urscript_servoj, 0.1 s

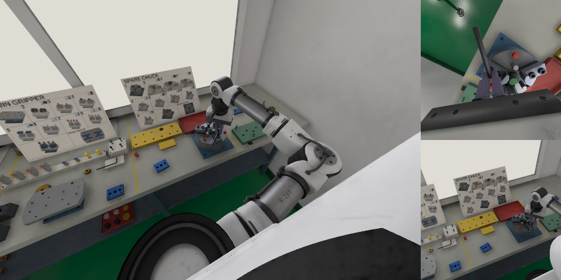R joints 86 89 -81 104 91 -99 -116, 649 -277 1002, 0 0 -100, 71 70 0, 7. Torso joints 690. Base. Head -26 49. Camera 240 -34 1479, 60 -29 -75, -44 -90 0
servoj([1.4958, 1.5468, -1.4112, 1.8201, 1.5872, -1.7343, -2.0212])
rq_move(238)
set_torso([0.690])
set_base([0.000, 0.000, 0.0000])
set_head([-0.4504, 0.8485])

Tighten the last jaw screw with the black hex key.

servoj([1.4967, 1.5459, -1.4106, 1.8222, 1.5855, -1.7344, -2.3267])
rq_move(254)
set_base([0.000, 0.000, 0.0001])
